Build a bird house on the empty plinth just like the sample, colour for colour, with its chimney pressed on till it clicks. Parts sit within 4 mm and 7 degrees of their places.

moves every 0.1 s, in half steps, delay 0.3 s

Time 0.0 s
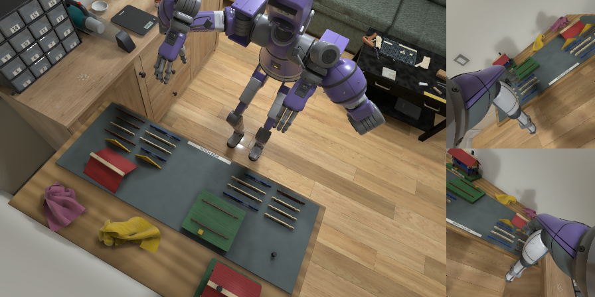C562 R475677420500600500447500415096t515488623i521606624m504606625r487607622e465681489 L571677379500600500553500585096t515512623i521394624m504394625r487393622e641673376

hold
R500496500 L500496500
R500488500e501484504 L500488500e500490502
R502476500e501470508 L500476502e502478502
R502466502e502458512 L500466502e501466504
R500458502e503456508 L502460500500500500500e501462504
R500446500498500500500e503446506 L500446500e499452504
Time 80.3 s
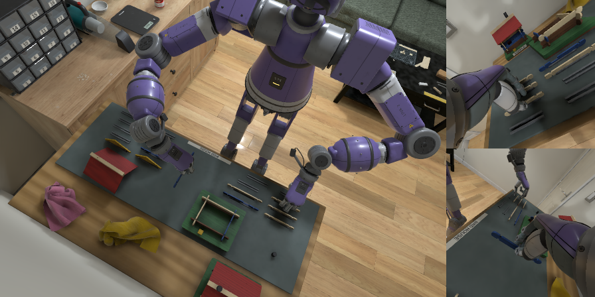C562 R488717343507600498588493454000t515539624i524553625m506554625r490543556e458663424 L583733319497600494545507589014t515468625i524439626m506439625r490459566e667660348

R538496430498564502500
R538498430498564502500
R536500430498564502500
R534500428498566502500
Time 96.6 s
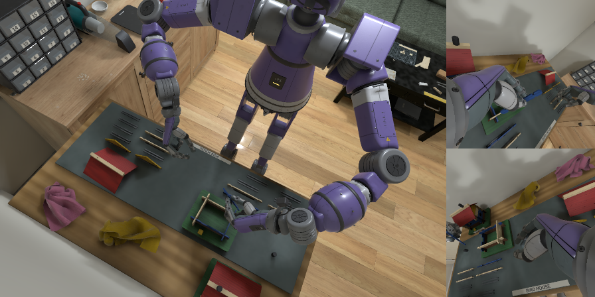C562 R490705354571559462433542438013t515533625i524561626m506561625r490540566e456655459 L526694307465553577579472555000t515461624i524447626m506446625r490458556e626654322

R448542558509472556500 L501524492456544510500e471496494
R446544559508472558500 L501524492454546510500
R448546558509472556500 L503524492456544510500
R452548554509474552500 L501522492456546512500
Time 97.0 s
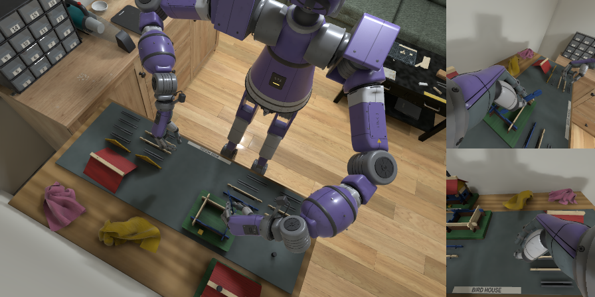C562 R477715367546586479435517426013t515533625i524561626m506561625r490540566e455647464 L527700304483574566595493532000t515461624i524447626m506446625r490458556e619656321

R457548549508478547500 L503526492456546512500
R469544536505484537500 L503526494456544510500
R478540525503488525500 L505526495456544510500
R488530515502494514500 L505528495458542509500
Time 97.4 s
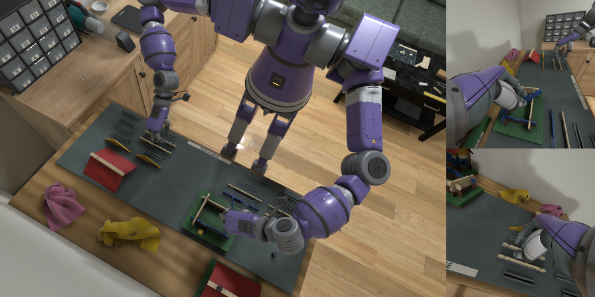C562 R465725379513599491447499415013t515533625i524561626m506561625r490540566e455642468 L528706302494590542600507499000t515461624i524447626m506446625r490458556e614656321

R495520505 L504532497464538509500t502487496i497508497r499499499
L502534498473528506500
L502532498481520506500e497504504
R500500500 L500524498490510503500e496502501
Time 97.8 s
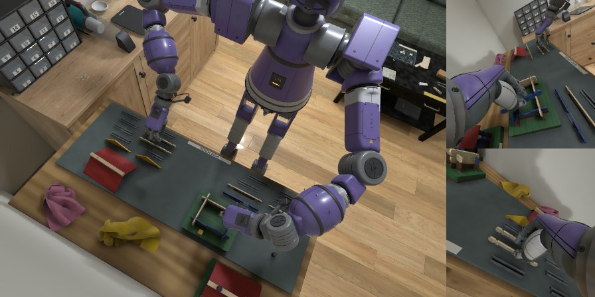C562 R460732383497600493454493411013t515533625i524561626m506561625r490540566e456644469 L529711299497598517595508470000t515461624i524447626m506446625r490458556e612657321

L500516498
hold
hold
L502500500
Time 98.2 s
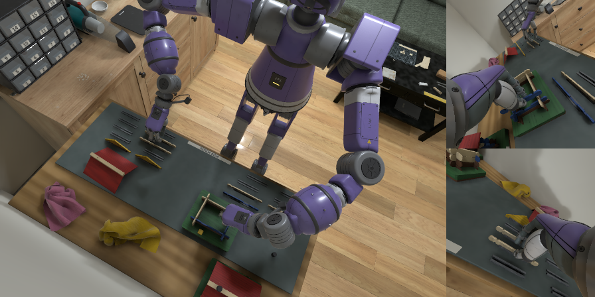C562 R460733383497600493454493412013t515533625i524561626m506561625r490540566e457645469 L529717298494600503589507454000t515461624i523447626m506446625r489457555e612658322

hold
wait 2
L500502498502500500500
L502504498504496503500
L504506499506494503500
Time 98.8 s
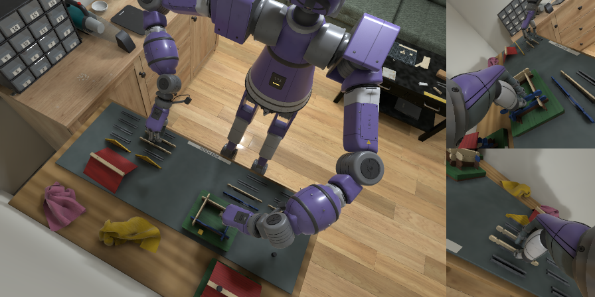C562 R460733384497600493454493412013t515533625i524561626m506561625r490540566e457645469 L529718298494600503589506454000t515461624i523447626m506446625r489457555e612659322

L504506499
L502508498502498500500
L500508500
L500510500
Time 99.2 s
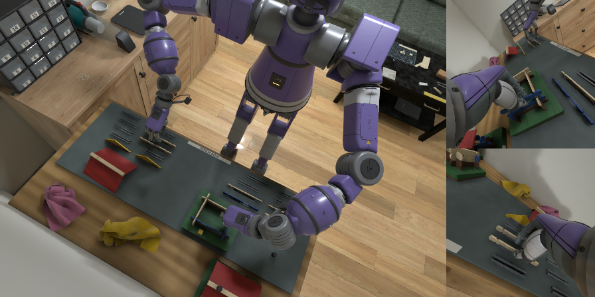C562 R460733384497600493454493412013t515533625i524561626m506561625r490540566e456645469 L530719298493600506590509457000t515461624i523447626m506446625r489457555e612660323

L500510500
L500510502
L500508502
hold
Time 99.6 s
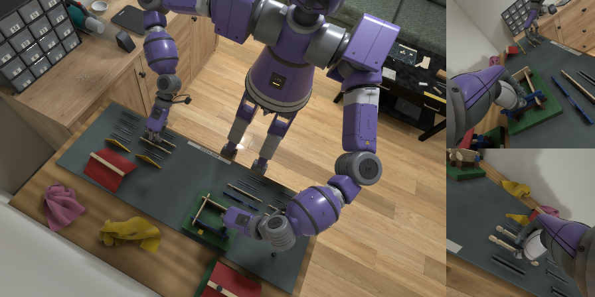C562 R460733384497600493454493412013t515533625i524561626m506561625r490540566e457645469 L530721298493600506590509457000t515461624i523447626m506446625r489457555e612660323

hold
L500500500
hold
hold
hold
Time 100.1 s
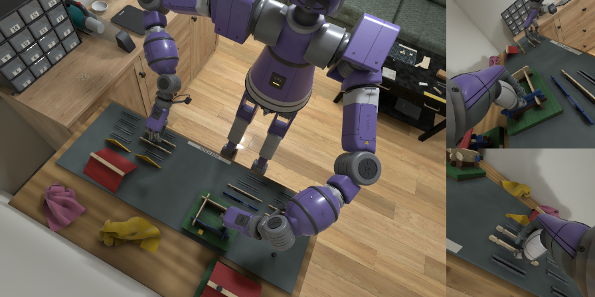C562 R460733384497600493454493412013t515533625i524561626m506561625r490540566e457645469 L530722298493600506590509457000t515461624i523447626m506446625r489457555e612661323

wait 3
L500498500
L500498500500500502500
L500496500499498504500
L500498500
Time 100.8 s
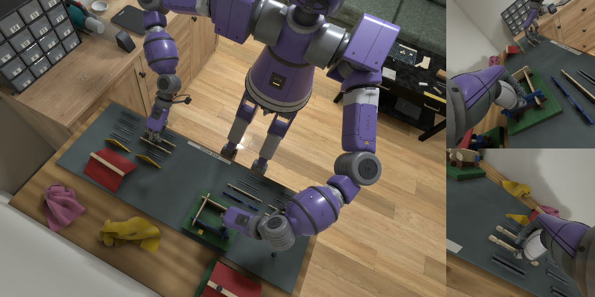C562 R460733384497600493454493412013t515533625i524561626m506561625r490540566e457645469 L530722298493600506590509457000t515461624i523447626m506446625r489457555e612661323

L500500500501498504500
hold
L500504500
L500506500
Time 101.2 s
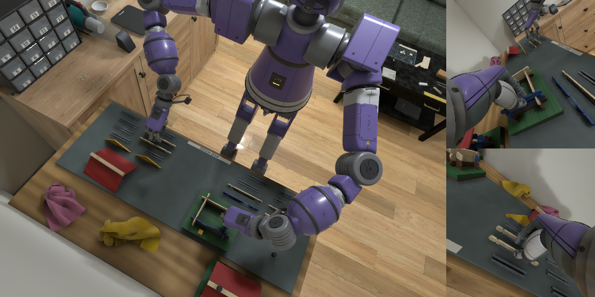C562 R460733384497600493454493412013t515533625i524561626m506561625r490540566e456645469 L530721298491599506590510458000t515461624i523447626m506446625r489457555e613661323

L500508500
L500506500
L500504500t502487495m500504498
hold
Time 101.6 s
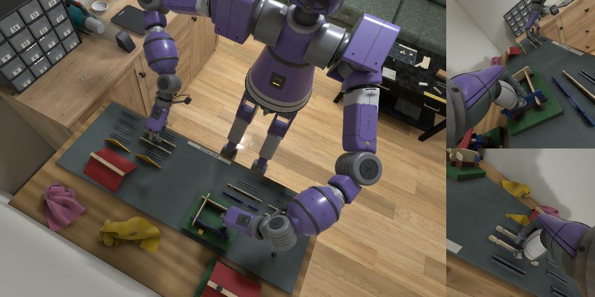C562 R460733384497600493454493412013t515533625i524561626m506561625r490540566e456645469 L530722298490599507590512459000t515461624i523447626m506446625r489457555e613662324

hold
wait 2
R500504500 Lt501492498i499505498m500503499
R500508500 L500502500t500499500i500501500m500501500
R500514500 L500500500t500501500i500499500m500499500
